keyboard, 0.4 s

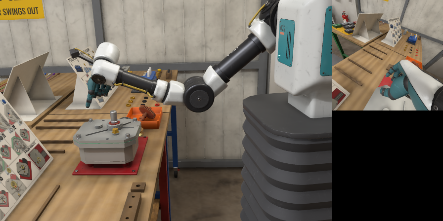R -290 364 1193, -39 92 -3, -7 0 100, 22, tips 15 22 126, 16 74 128, 6 43 82, -10 40 66, -21 39 59. Base. Camera 1442, -1 32 95, 100 4 0

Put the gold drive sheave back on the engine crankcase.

> z74 thumb 0 -24 -4 index 6 21 -4 middle 0 55 29
